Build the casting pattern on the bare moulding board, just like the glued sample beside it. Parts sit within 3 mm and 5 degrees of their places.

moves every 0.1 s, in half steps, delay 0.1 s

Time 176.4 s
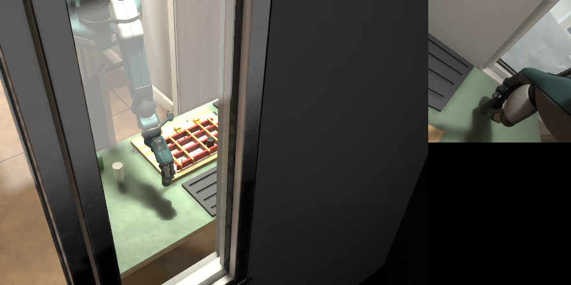C541 R463786544499600498547498412020t516529624i524564625m506563625e431653599

R533502611500482500500
R533506611500482500500t500519494i499489497m500490496
R533514611501482499500
R529526590501484499500
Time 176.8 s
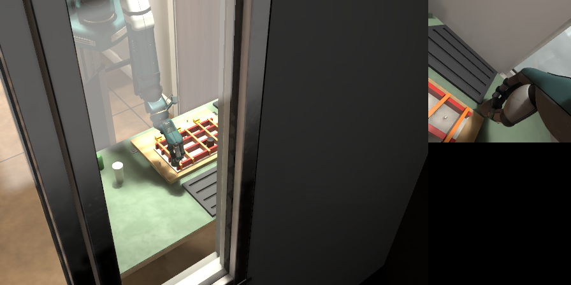C541 R470787570500600498559498419020t515529624i524564625m506563625e441649607

R519542558501488501500
R510542530
R506522511
hold
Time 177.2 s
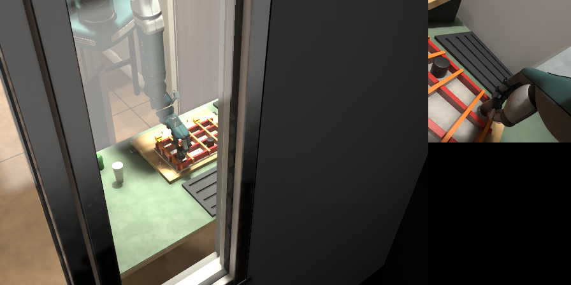C541 R472795581500600498565499424020t515529624i525564625m506563625e445655608

hold
R501500501500500500500
Rt502520494
R500500500
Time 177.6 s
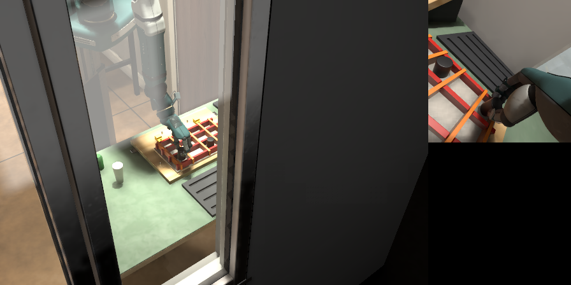C541 R473795581500600499565499424020t515529624i525564625m506563625e446655608

R499500499500502497500
R499502499500504497500
R499506499
R500508500
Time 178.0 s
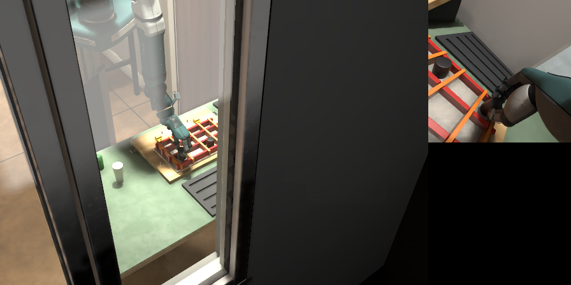C541 R473795581501600499564498423020t515528624i525564625m506563625e446656608

R500508500
R500508500
R500510500
R500512500
